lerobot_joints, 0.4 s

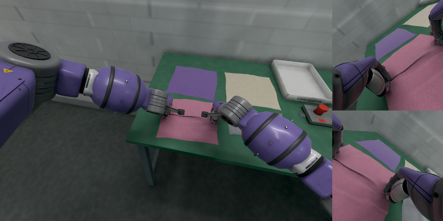R joints 62 30 -60 92 20 -67 54, 557 -103 15, 2 0 -100, 100 3 2, 0, tips 16 42 124, 21 57 125, 4 56 125, -10 40 66. L joints 101 30 -117 93 32 -53 96, 548 98 14, 1 0 -100, -100 -2 -1, 3, tips 15 -43 119, 21 -60 125, 4 -61 125, -10 -40 66. Torso joints 475. Base. Head 12 50. Camera 139 16 540, 63 13 -77, 21 -98 0
{"right_j1.pos": 61.7, "right_j2.pos": 30.1, "right_j3.pos": -59.9, "right_j4.pos": 91.5, "right_j5.pos": 19.6, "right_j6.pos": -66.7, "right_j7.pos": 54.2, "right_grip.pos": 0, "right_thumb_x.pos": 16.4, "right_thumb_y.pos": 42.0, "right_thumb_z.pos": 123.8, "right_index_x.pos": 20.8, "right_index_y.pos": 57.0, "right_index_z.pos": 125.2, "right_middle_x.pos": 3.9, "right_middle_y.pos": 56.5, "right_middle_z.pos": 125.0, "right_ring_x.pos": -9.8, "right_ring_y.pos": 39.7, "right_ring_z.pos": 65.7, "left_j1.pos": 100.5, "left_j2.pos": 30.4, "left_j3.pos": -117.0, "left_j4.pos": 93.3, "left_j5.pos": 32.4, "left_j6.pos": -53.4, "left_j7.pos": 95.6, "left_grip.pos": 3, "left_thumb_x.pos": 15.4, "left_thumb_y.pos": -43.3, "left_thumb_z.pos": 118.9, "left_index_x.pos": 21.3, "left_index_y.pos": -60.5, "left_index_z.pos": 124.9, "left_middle_x.pos": 4.1, "left_middle_y.pos": -61.2, "left_middle_z.pos": 124.6, "left_ring_x.pos": -10.0, "left_ring_y.pos": -40.2, "left_ring_z.pos": 65.8, "t1.pos": 474.5, "forward.pos": 0.0, "left.pos": 0.0, "turn_left.pos": 0.0, "pan.pos": 12.0, "tilt.pos": 50.1}

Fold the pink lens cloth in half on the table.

{"right_j1.pos": 61.6, "right_j2.pos": 30.0, "right_j3.pos": -60.0, "right_j4.pos": 91.2, "right_j5.pos": 19.6, "right_j6.pos": -66.5, "right_j7.pos": 54.1, "right_grip.pos": 13, "right_thumb_x.pos": 14.2, "right_thumb_y.pos": 28.8, "right_thumb_z.pos": 125.7, "right_index_x.pos": 20.8, "right_index_y.pos": 56.8, "right_index_z.pos": 125.2, "right_middle_x.pos": 3.9, "right_middle_y.pos": 57.1, "right_middle_z.pos": 125.4, "right_ring_x.pos": -9.9, "right_ring_y.pos": 39.7, "right_ring_z.pos": 65.8, "left_j1.pos": 100.3, "left_j2.pos": 30.4, "left_j3.pos": -117.1, "left_j4.pos": 93.0, "left_j5.pos": 32.4, "left_j6.pos": -53.4, "left_j7.pos": 95.6, "left_grip.pos": 15, "left_thumb_x.pos": 16.3, "left_thumb_y.pos": -33.8, "left_thumb_z.pos": 124.3, "left_index_x.pos": 21.3, "left_index_y.pos": -61.6, "left_index_z.pos": 125.6, "left_middle_x.pos": 3.9, "left_middle_y.pos": -61.7, "left_middle_z.pos": 125.3, "left_ring_x.pos": -10.0, "left_ring_y.pos": -40.2, "left_ring_z.pos": 66.2, "t1.pos": 474.2, "forward.pos": 0.0, "left.pos": 0.0, "turn_left.pos": 0.0, "pan.pos": 12.0, "tilt.pos": 50.0}
